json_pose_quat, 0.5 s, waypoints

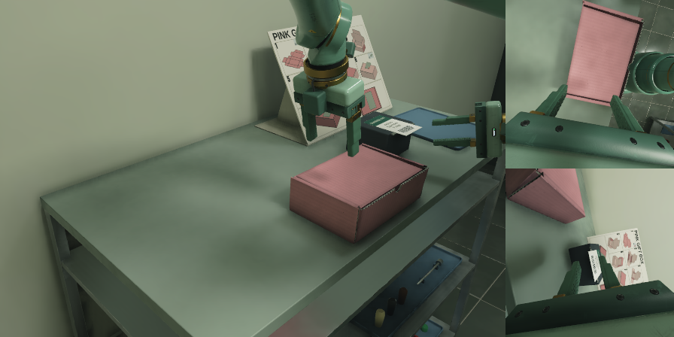R 416 -192 915, 90 36 -24, 25 0 97, 34. L 466 136 977, 0 -25 -97, -100 0 0, 80. Base. Camera 42 743 1290, 64 -62 -45, -70 -72 1
{"right": {"position": [0.416, -0.192, 0.915], "rotation": [0.321, 0.469, 0.631, 0.528], "gripper": 0.034}, "left": {"position": [0.466, 0.136, 0.977], "rotation": [0.086, 0.702, -0.702, 0.088], "gripper": 0.080}, "base": [0.000, 0.000, 0.000]}

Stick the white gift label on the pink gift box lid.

{"right": {"position": [0.435, -0.231, 0.896], "rotation": [0.379, 0.411, 0.597, 0.575]}, "left": {"position": [0.474, 0.120, 0.979], "rotation": [0.074, 0.704, -0.703, 0.073]}}
